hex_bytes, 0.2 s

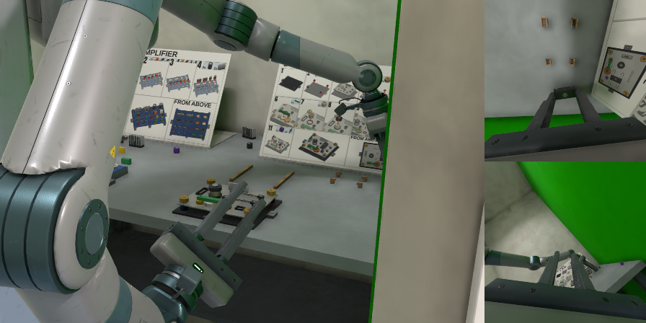R 13 343 850, 54 -46 71, 72 69 -10, 30. L 382 480 1345, 33 94 -9, 28 0 96, 51. Base. Camera 512, 0 31 95, 100 -1 0

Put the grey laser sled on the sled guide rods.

800800800800800800C398017B16F1800800800AD3800800800
